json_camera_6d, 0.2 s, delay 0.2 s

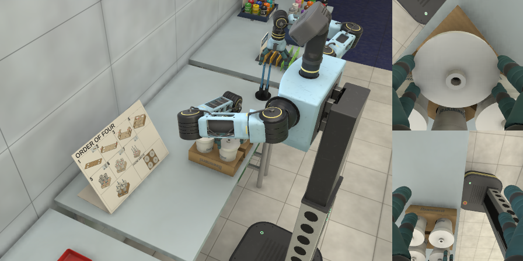R 370 -321 1867, 0 75 66, 93 24 -27, 104, tips 18 -60 131, 19 60 131, -19 60 131, -19 -60 131. L 142 47 1725, 0 75 66, -95 21 -24, 87, tips 19 50 131, 19 -54 131, -19 -54 131, -19 50 131. Base. Camera 1325, 0 -75 -66
{"right": {"position": [0.370, -0.321, 1.867], "rotation": [0.362, -0.614, 0.701, 0.932, 0.242, -0.270], "gripper": 0.104, "thumb": [0.018, -0.060, 0.131], "index": [0.019, 0.060, 0.131], "middle": [-0.019, 0.060, 0.131], "ring": [-0.019, -0.060, 0.131]}, "left": {"position": [0.142, 0.047, 1.725], "rotation": [0.318, 0.627, -0.711, -0.948, 0.209, -0.241], "gripper": 0.087, "thumb": [0.019, 0.050, 0.131], "index": [0.019, -0.054, 0.131], "middle": [-0.019, -0.054, 0.131], "ring": [-0.019, 0.050, 0.131]}, "base": [0.000, 0.000, 0.000]}

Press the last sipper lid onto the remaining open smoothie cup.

{"right": {"position": [0.370, -0.321, 1.866], "rotation": [0.362, -0.615, 0.700, 0.932, 0.241, -0.270], "gripper": 0.104, "thumb": [0.018, -0.060, 0.131], "index": [0.019, 0.061, 0.131], "middle": [-0.019, 0.061, 0.131], "ring": [-0.019, -0.060, 0.131]}, "left": {"position": [0.142, 0.054, 1.732], "rotation": [0.318, 0.628, -0.711, -0.948, 0.208, -0.240], "gripper": 0.072, "thumb": [0.018, 0.024, 0.130], "index": [0.021, -0.016, 0.128], "middle": [-0.017, -0.016, 0.128], "ring": [-0.017, 0.015, 0.127]}, "base": [0.000, 0.000, 0.000]}
